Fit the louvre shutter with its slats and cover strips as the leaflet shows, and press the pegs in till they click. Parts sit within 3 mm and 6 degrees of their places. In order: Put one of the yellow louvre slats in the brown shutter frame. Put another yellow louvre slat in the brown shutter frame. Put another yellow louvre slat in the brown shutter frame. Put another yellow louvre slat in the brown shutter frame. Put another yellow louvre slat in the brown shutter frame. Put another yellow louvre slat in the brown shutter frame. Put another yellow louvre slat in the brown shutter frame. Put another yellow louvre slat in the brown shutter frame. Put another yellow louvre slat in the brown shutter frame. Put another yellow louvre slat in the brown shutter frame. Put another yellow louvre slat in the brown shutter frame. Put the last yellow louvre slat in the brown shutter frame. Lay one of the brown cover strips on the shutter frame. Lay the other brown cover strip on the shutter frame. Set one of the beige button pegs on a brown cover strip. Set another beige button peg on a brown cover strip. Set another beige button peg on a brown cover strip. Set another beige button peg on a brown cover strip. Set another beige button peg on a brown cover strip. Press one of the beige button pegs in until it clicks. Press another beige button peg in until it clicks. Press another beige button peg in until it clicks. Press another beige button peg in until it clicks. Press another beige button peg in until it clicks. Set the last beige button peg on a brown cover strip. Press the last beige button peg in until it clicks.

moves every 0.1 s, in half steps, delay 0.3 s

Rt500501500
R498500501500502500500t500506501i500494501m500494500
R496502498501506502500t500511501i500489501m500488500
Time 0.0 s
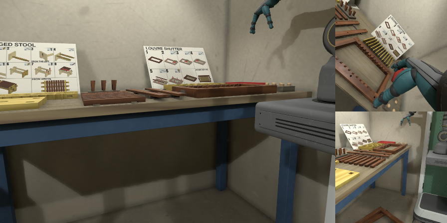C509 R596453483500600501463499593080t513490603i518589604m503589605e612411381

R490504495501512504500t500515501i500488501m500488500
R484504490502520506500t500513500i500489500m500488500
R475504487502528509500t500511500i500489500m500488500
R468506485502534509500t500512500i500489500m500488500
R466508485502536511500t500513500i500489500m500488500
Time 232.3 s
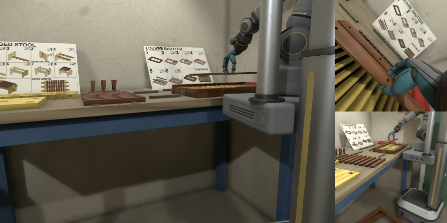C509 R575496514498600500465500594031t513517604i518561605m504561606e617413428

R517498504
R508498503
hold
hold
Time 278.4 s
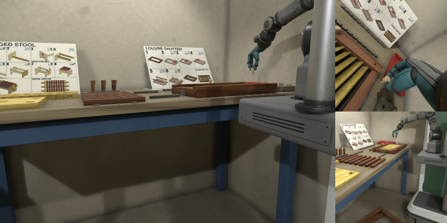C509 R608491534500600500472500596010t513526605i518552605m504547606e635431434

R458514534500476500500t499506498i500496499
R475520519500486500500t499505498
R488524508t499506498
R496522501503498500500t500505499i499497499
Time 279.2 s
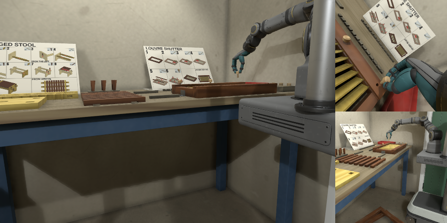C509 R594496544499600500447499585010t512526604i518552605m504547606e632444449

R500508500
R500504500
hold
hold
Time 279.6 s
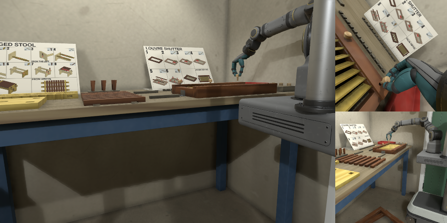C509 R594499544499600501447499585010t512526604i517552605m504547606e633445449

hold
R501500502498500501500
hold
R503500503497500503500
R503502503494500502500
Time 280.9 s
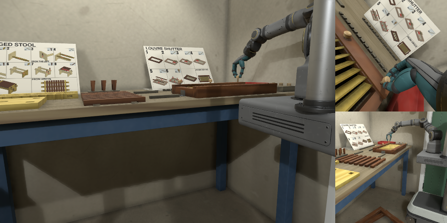C509 R594501545496600497447501585010t512526604i517552605m504547606e633448450

R500506503
R498508501
R500508500
R500510500
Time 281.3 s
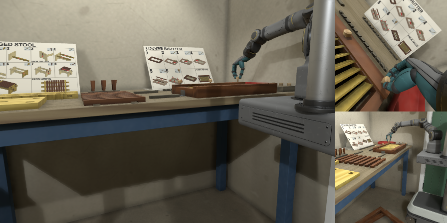C509 R594502545496600497447501585010t512526604i517552605m504547605e633449451

R500510500t501507498
R500510500t501508498i500496499
Rt501507498i500496499
hold
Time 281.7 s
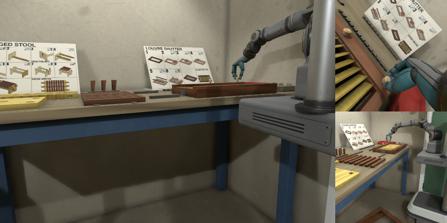C509 R594503545496600497447501585010t512526604i517552605m504546605e633449451

Rt501507498i500495499
hold
hold
Ri500494498
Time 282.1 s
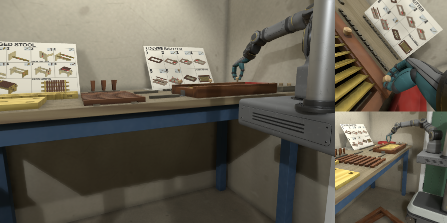C509 R594504545496600497447501585009t512528604i518553605m504546605e633449451

R501502502
hold
hold
R501502502
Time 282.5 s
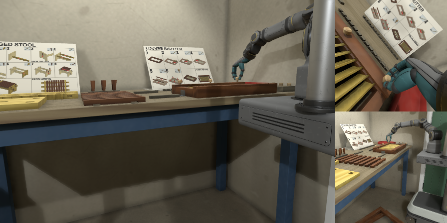C509 R594504545496600497447501585008t512528604i518553605m504546605e633449451

R503504500
hold
R500506500
R500506500
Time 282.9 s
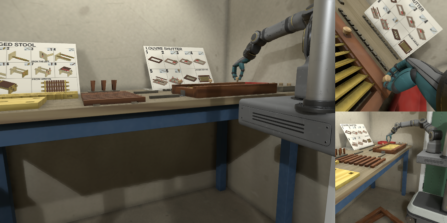C509 R594504545496600497447501585008t512528604i518553605m504545605e633449451

R500508500
R500508500
hold
hold
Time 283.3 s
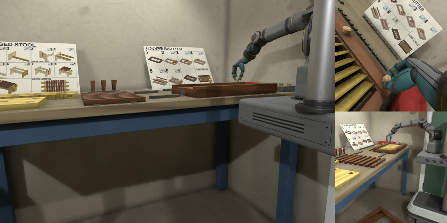C509 R595504545496600497447501585008t512528604i518553605m504545605e633450451

hold
Rt502505499i499495499
Rt501502500i500498500
Rt500499500i500501500m500501500
Rt500499500i500501500m500502500
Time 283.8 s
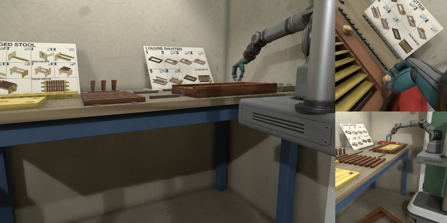C509 R595505545496600497447501585008t512528604i518553605m504545605e633450451

R500502500t500498500i500502500m500503500
Rt500498500i500502500m500503500
Rt500494500i500506500m500508500
Rt500492500i500508500m500513500
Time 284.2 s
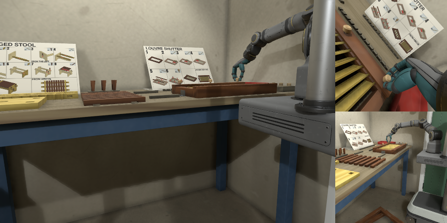C509 R595505545496600497447501585010t512527604i518554605m504546605e633450451

Ri500505500
Rt501496500
hold
Ri499500500
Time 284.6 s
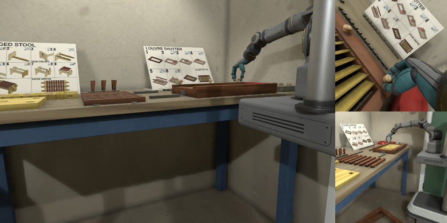C509 R595505545496600497447501585025t512521604i518561605m504556605e633450451

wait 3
R500494500
R501486502
R501476502
R504468499
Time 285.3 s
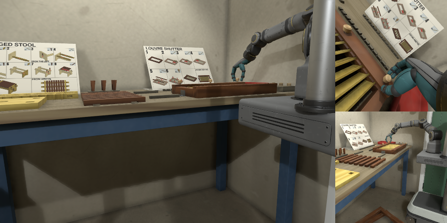C509 R595505545496600497447501585030t513518604i517562605m504561605e633450451

R515462495
R529460494500502500500
R547466491500508500500
R562476489500516500500
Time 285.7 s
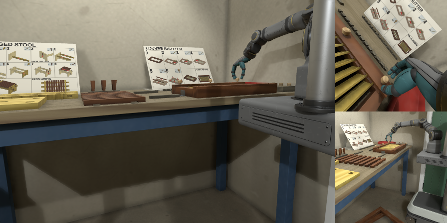C509 R595502545496600497447501585030t513518604i517562605m504561605e633449451

R568488486502526499500
R570498487502534499500
R568504486500538497500
R566506488500538497500e512470468
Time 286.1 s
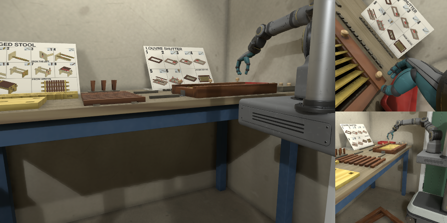C509 R603496544496600497452501588030t513518604i517562605m504561605e636445446

R566506488502538496500e508472469
R568506486502538496500
R568506486502538496500
R565504486502538499500
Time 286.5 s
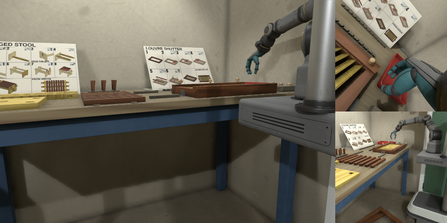C509 R613496542497600498469501595030t513518604i517561605m504561605e638440442

R563506487502538499500
R565508486502538499500
R558518487502532496500
R548530488500526497500
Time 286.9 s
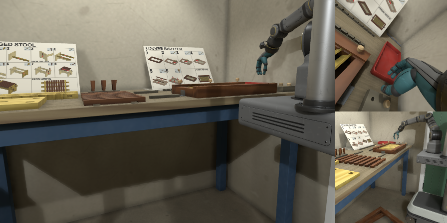C509 R625497540499600500492500600030t513518604i517561605m504561605e638435437

R533540492
R520546496
R510542499
R504534499
